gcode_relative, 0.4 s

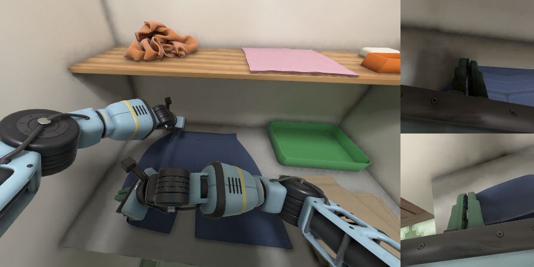R 390 210 919, 21 80 -57, 97 -26 0, 5. L 776 73 869, 68 -21 -70, -29 -96 1, 6. Base. Head -3 42. Camera 195 -4 1323, 74 -4 -67, -5 -100 0

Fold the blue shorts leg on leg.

T1 G91 G1 X-4.5 Y-33.0 Z17.3 A-0.5 B-0.1 C-1.0 S6.6
T2 G91 G1 X-2.8 Y-16.5 Z5.8 A-0.2 B-1.7 C-1.5 S7.1
